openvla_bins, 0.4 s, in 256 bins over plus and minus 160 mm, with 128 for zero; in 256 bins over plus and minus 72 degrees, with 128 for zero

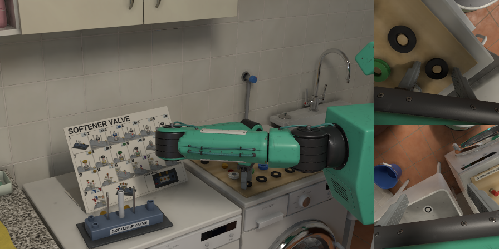R 807 -20 1882, -2 93 36, -97 8 -25, 110. L 222 215 1770, -1 93 37, -38 33 -86, 58. Base. Camera 869, 2 -93 -37

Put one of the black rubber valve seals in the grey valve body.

128 128 128 128 128 128 255 128 128 128 128 128 129 58 128 128 128
